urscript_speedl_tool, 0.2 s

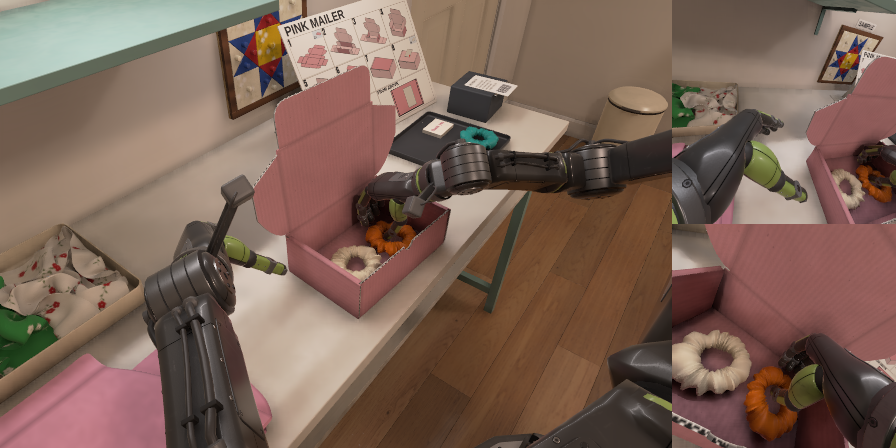R 78 570 680, -13 98 11, -76 -17 63, 33, tips 15 23 124, 21 70 125, 4 70 125, -13 71 121, -28 73 109. L -120 450 486, 45 66 60, 80 0 -60, 96, tips 15 12 123, 21 -104 125, 4 -106 125, -13 -106 122, -28 -104 102. Base. Camera 596, 0 64 77, 100 0 0

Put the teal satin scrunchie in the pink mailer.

speedl(in_tool([-0.001, 0.017, -0.123, 0.00, 0.00, 0.00]), a=5) # right
rq_move(168) # right
set_thumb([0.000, 0.000, 0.000]) # right
set_index([0.000, 0.000, 0.000]) # right
set_middle([0.000, 0.000, 0.000]) # right
set_ring([0.000, 0.000, 0.000]) # right
set_little([0.001, 0.006, -0.001]) # right
speedl(in_tool([0.000, 0.000, 0.000, 0.00, 0.00, 0.00]), a=5) # left
rq_move(0) # left
set_thumb([0.000, 0.000, 0.000]) # left
set_index([0.000, 0.000, 0.000]) # left
set_middle([0.000, 0.000, 0.000]) # left
set_ring([0.000, 0.000, 0.000]) # left
set_little([0.000, 0.000, 0.000]) # left
set_base([0.000, 0.000, 0.00])
